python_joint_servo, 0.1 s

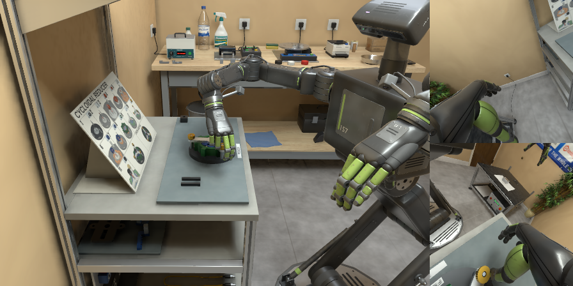R joints 90 62 -87 104 119 -69 -53, 426 -209 87, 0 -1 -100, 0 100 -1, 63, tips 14 6 124, 24 85 126, 6 84 125, -10 40 66, -21 39 60. L joints 118 80 -74 130 -87 97 -130, 351 306 261, -1 0 -100, -100 -1 1, 96, tips 15 12 123, 21 -106 124, 4 -106 125, -13 -107 122, -28 -104 102. Torso joints 361. Base. Camera 781 691 618, -30 -83 -46, -94 34 1
right.servo_j([1.565, 1.088, -1.513, 1.815, 2.070, -1.204, -0.922])
right.gripper.move(0.063)
right.move_thumb(0.014, 0.006, 0.124)
right.move_index(0.024, 0.085, 0.126)
right.move_middle(0.006, 0.084, 0.125)
right.move_ring(-0.010, 0.040, 0.066)
right.move_little(-0.021, 0.039, 0.060)
left.servo_j([2.059, 1.400, -1.293, 2.266, -1.513, 1.687, -2.268])
left.gripper.move(0.096)
left.move_thumb(0.015, 0.012, 0.123)
left.move_index(0.021, -0.106, 0.124)
left.move_middle(0.004, -0.106, 0.125)
left.move_ring(-0.013, -0.107, 0.122)
left.move_little(-0.028, -0.104, 0.102)
torso.move(0.361)
base.move(0.000, 0.000, 0.000)

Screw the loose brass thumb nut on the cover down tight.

right.servo_j([1.564, 1.097, -1.512, 1.791, 2.079, -1.218, -0.938])
right.gripper.move(0.056)
right.move_thumb(0.031, 0.014, 0.124)
right.move_index(0.024, 0.085, 0.125)
right.move_middle(0.006, 0.085, 0.126)
right.move_ring(-0.010, 0.041, 0.065)
right.move_little(-0.022, 0.039, 0.060)
left.servo_j([2.060, 1.398, -1.292, 2.265, -1.511, 1.689, -2.267])
